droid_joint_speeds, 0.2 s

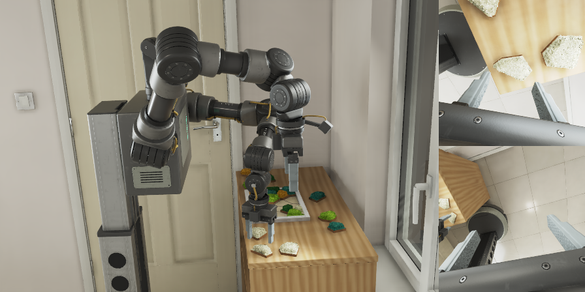R joints -18 144 17 105 -62 45 134, 449 -447 433, 0 0 -100, 0 -100 0, 110. L joints 88 -13 -113 98 -68 -5 82, 375 -60 67, 0 0 -100, 89 -46 0, 69. Torso joints 761. Base. Camera 344 -1633 895, -6 95 -30, 100 4 -5

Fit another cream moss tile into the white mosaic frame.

[0.00, 0.00, 0.00, 0.00, 0.00, 0.00, 0.00, 0.00, -0.12, -0.02, -0.09, -0.13, 0.06, -0.07, -0.10, 0.27, 0.000, 0.000, 0.000, 0.00]
